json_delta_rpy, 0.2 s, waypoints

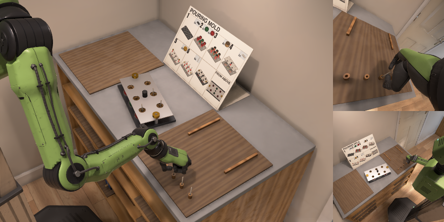R 368 -401 55, 0 0 -100, 78 -63 0, 9, tips 17 30 107, 18 64 108, 7 43 74, -10 41 66. Base. Camera -232 -939 1120, 52 50 -69, 71 -71 1

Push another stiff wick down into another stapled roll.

{"arm": {"position": {"x": -0.1, "y": -0.1, "z": 0.0}, "grip": 0.03, "thumb": {"thumb_x": 0.0, "thumb_y": 5.0, "thumb_z": 0.0}, "index": {"index_x": 0.0, "index_y": -5.0, "index_z": 0.0}, "middle": {"middle_x": 0.0, "middle_y": 0.0, "middle_z": 0.1}, "ring": {"ring_x": 0.0, "ring_y": 0.0, "ring_z": 0.1}}}
